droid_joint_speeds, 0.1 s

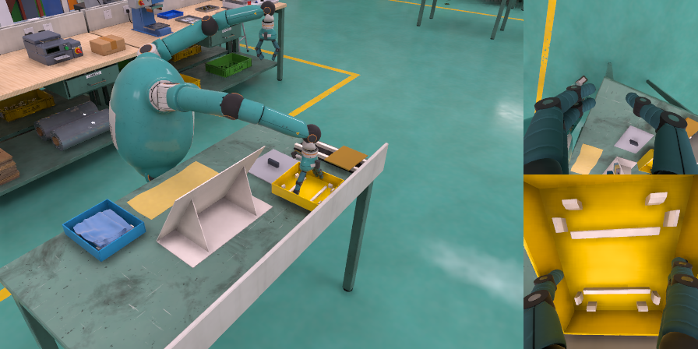R joints 89 82 -117 52 127 -67 -52, 445 -638 63, 0 0 -100, 87 49 0, 126, tips 0 -76 142, 12 89 140, -12 89 140. L joints 117 30 -85 33 -71 104 -11, 591 122 321, 0 0 -100, 77 -64 0, 43, tips 0 30 145, 12 -29 146, -12 -29 146. Torso joints 487. Base. Camera -230 -1816 1052, 31 76 -57, 93 -38 0

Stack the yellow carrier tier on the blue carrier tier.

[0.53, 0.11, -0.01, 0.09, -0.23, -0.44, 0.19, 0.00, 0.000, -0.008, -0.017, 0.000, -0.024, 0.016, 0.000, -0.018, 0.019, 0.00, 0.02, 0.00, 0.04, 0.00, 0.00, 0.03, 0.66, 0.000, 0.000, 0.000, 0.000, 0.000, 0.000, 0.000, 0.000, 0.000, 0.000, 0.000, 0.000, 0.00]
